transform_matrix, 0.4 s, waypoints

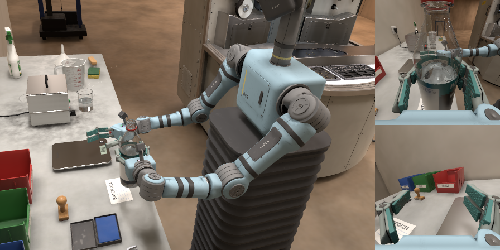R 588 -209 112, 88 47 8, 48 -86 -20, 112. L 500 -23 190, 7 -98 -18, -100 -7 0, 70. Camera 676 873 870, -32 -79 -53, -94 32 9
right matrix: 0.028 0.479 0.877 0.588 -0.209 -0.855 0.474 -0.209 0.977 -0.197 0.077 0.112; gripper: 0.112
left matrix: 0.015 -0.998 0.068 0.500 -0.175 -0.069 -0.982 -0.023 0.984 0.003 -0.176 0.190; gripper: 0.070

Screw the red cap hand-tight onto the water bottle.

right matrix: 0.009 0.183 0.983 0.627 -0.298 -0.938 0.177 -0.259 0.955 -0.294 0.046 0.115
left matrix: 0.012 -0.998 0.068 0.500 -0.176 -0.069 -0.982 -0.023 0.984 0.000 -0.176 0.191; gripper: 0.067
